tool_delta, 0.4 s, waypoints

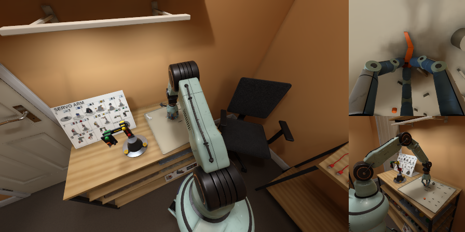R -16 732 643, 0 100 1, 74 -1 67, 13, tips 0 -14 145, 13 8 145, -13 7 145. Base. Head -48 48. Camera 1553, 0 74 67, 100 0 0

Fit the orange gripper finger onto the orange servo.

R492498466501499501487t500501500i497498498m502499498 B500500500
